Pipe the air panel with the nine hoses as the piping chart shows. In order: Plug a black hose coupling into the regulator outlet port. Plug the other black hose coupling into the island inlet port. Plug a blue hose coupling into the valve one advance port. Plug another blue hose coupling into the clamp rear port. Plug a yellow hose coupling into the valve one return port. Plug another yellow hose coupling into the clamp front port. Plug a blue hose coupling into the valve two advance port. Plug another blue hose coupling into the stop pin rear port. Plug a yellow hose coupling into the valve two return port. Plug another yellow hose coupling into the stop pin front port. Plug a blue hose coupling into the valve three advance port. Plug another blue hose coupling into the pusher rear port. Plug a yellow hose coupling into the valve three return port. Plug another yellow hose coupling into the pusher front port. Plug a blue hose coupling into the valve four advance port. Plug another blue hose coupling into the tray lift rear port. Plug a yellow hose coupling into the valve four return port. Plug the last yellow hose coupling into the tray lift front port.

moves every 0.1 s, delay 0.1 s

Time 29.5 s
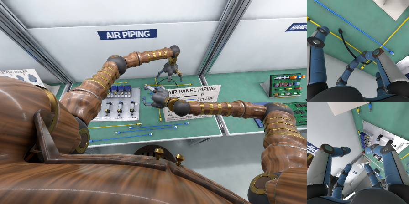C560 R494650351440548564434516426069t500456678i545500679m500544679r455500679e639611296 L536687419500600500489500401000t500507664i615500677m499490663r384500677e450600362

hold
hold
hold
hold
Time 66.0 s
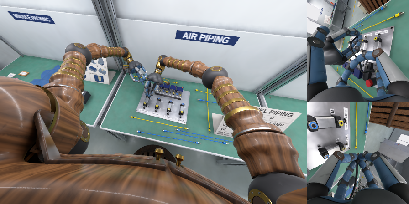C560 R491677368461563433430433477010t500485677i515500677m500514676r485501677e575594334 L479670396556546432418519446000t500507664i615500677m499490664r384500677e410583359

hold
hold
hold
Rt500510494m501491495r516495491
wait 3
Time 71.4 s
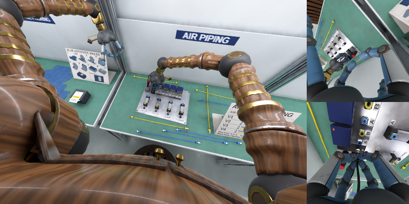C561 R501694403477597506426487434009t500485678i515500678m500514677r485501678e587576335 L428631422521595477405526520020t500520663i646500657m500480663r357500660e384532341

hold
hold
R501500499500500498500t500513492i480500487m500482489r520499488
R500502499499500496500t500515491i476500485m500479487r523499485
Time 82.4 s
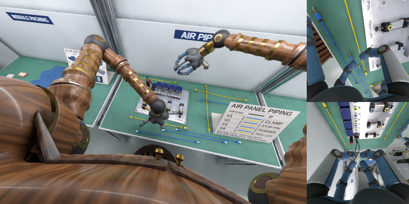C560 R545632392442581512427455448026t500477679i523500678m500522678r477500678e647556301 L516691314505599510470492595020t500520663i646500657m500480663r354500658e438580366

L535519462495509504500
L534519463495508504500
L529516468496507503500
L524513473496506502500
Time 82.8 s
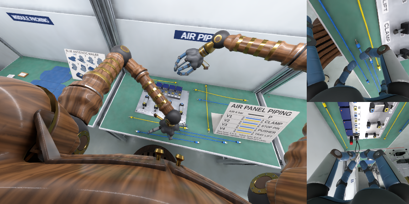C560 R545633392442580512427455448026t500477679i523500678m500522678r477500678e647556302 L529700300499600503482497598020t500520663i646500657m500480663r354500658e458588365

L517510480497505502500
L511506486498504501500
L506502493
hold
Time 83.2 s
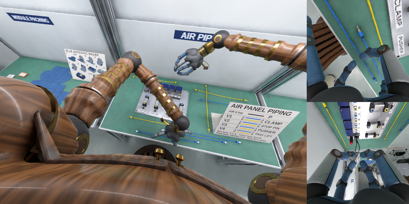C560 R544633392442580512427455448026t500477679i523500678m500522678r477500678e647556302 L537704292496600500489500599020t500520663i646500657m500480663r354500658e471594361

hold
L498500499
hold
hold
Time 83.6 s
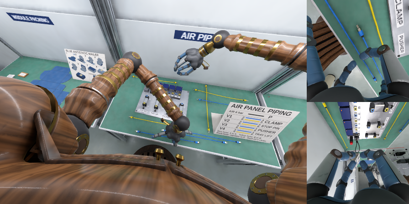C560 R545633392442580512427455448026t500477679i523500678m500522678r477500678e647556302 L537704292497600499489500599020t500520663i646500657m500480663r354500658e471594361

R498499499
R497500500
L498500500
hold
hold
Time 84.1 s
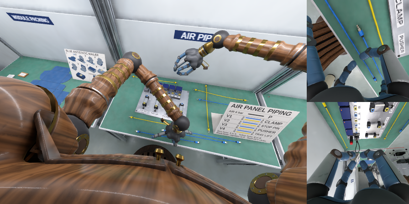C560 R544633393442580512427455448026t500477679i523500678m500522678r477500678e647557302 L537704292497600499488500599020t500520663i646500657m500480663r354500658e471594361

hold
R499500498500499499500 L501499497500504499500
R499500498500498498500 L503500496500508498500
R499500499 L503501496500510498500e507493500
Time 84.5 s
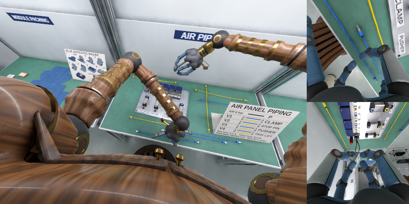C560 R544633392442581511428455447026t500477679i523500678m500522678r477500678e646556302 L537704292498600499493501600020t500520663i646500657m500480663r354500658e472594361

L502500496500510498500
L501500497500506499500
hold
hold
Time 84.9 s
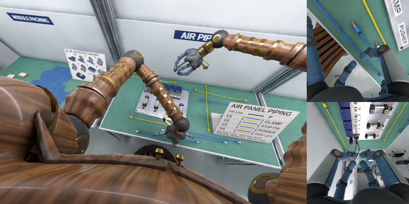C560 R544634392443581511428456447026t500477679i523500678m500522678r477500678e646556303 L539704291500600500504500600020t500520663i646500657m500480663r354500658e475592361

L498499499
L499501499
L500514499
L500527499
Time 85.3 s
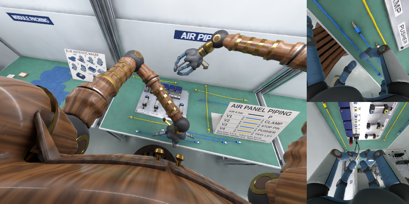C560 R544634392443581511428456447026t500477679i523500678m500522678r477500678e646556303 L539705291500600499504501600020t500520663i646500657m500480663r354500658e475594360

L500527499
L500521499
L499516499
L498512499
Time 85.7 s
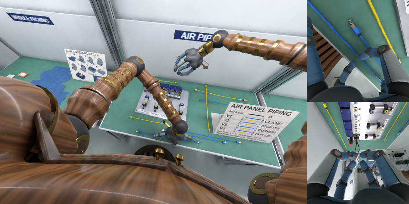C560 R544634392443581511428456447026t500477679i523500678m500522678r477500678e646556303 L539716291499600499504501600020t500520663i646500657m500480663r354500658e475600358

L499506499
L499502499
hold
hold
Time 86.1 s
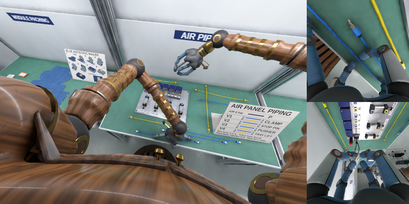C560 R544634392443581511428456447026t500477679i523500678m500522678r477500678e646556303 L539719291500600500504500600019t500520662i646500657m500480663r354500658e475602357

Lt500498500m500502500
Lt500496500m500505500
Lt500496500
Lt500496500m500505500
